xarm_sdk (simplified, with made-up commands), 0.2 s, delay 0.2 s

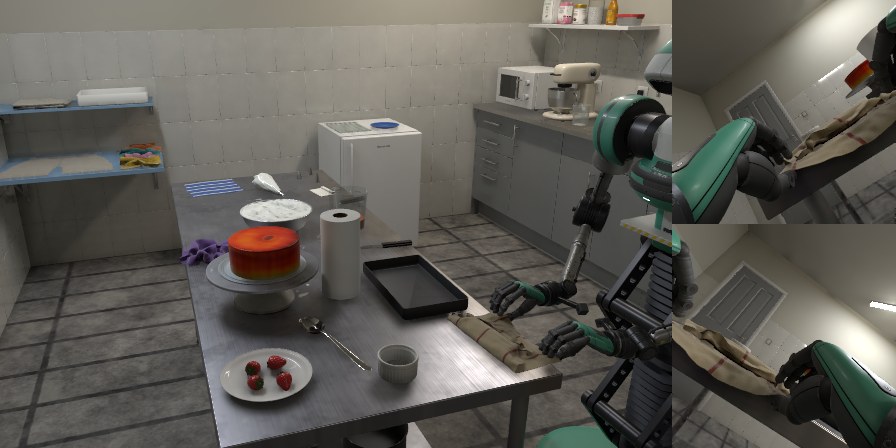R 458 -90 853, 86 10 -50, 50 6 86, 14, tips 15 33 124, 21 61 125, 4 62 125, -13 60 122, -28 62 109. L 462 97 852, 85 -15 -50, -50 8 -86, 14, tips 15 -33 124, 21 -62 125, 4 -62 125, -13 -61 122, -28 -63 109. Base. Camera 1298 1045 1594, -30 -89 -34, -94 33 -1
right.set_servo_cartesian([458.3, -90.2, 852.6, 120.1, 0.0, 96.8])
right.set_gripper_position(123)
right.move_thumb(15.4, 32.9, 124.0)
right.move_index(21.3, 61.4, 125.3)
right.move_middle(4.1, 62.2, 125.1)
right.move_ring(-12.6, 59.9, 121.6)
right.move_little(-27.9, 62.1, 109.3)
left.set_servo_cartesian([461.9, 97.1, 851.5, -120.2, -0.4, -99.5])
left.set_gripper_position(128)
left.move_thumb(14.9, -32.5, 123.7)
left.move_index(21.0, -61.5, 125.1)
left.move_middle(3.8, -62.4, 125.2)
left.move_ring(-12.5, -61.2, 121.7)
left.move_little(-27.7, -63.5, 109.2)
base.move(0.0, 0.0, 0.0)

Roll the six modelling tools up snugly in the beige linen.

right.set_servo_cartesian([458.3, -90.3, 851.3, 120.1, 0.0, 96.8])
right.set_gripper_position(49)
right.move_thumb(15.3, 36.4, 124.1)
right.move_index(21.0, 57.1, 125.3)
right.move_middle(4.1, 56.9, 125.1)
right.move_ring(-12.7, 54.4, 121.8)
right.move_little(-27.4, 57.3, 109.3)
left.set_servo_cartesian([461.0, 97.2, 850.4, -119.8, 0.2, -99.0])
left.set_gripper_position(41)
left.move_thumb(14.8, -38.2, 124.5)
left.move_index(21.0, -57.5, 125.1)
left.move_middle(4.1, -57.0, 125.2)
left.move_ring(-12.6, -55.7, 121.8)
left.move_little(-27.8, -58.2, 109.2)
base.move(0.2, 0.0, 0.0)
